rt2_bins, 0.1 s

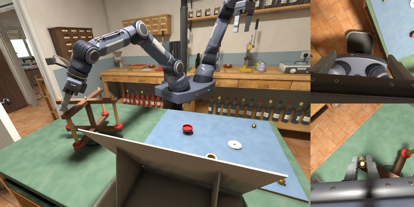R 158 -874 249, -12 -56 -82, -98 20 0, 17. L 378 -8 469, 0 0 -100, 0 -100 0, 110. Base. Camera 766 -880 459, -74 53 -42, 61 79 -7

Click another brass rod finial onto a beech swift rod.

0 128 128 126 128 128 128 255 128 128 128 128 128 128 0 128 128 128
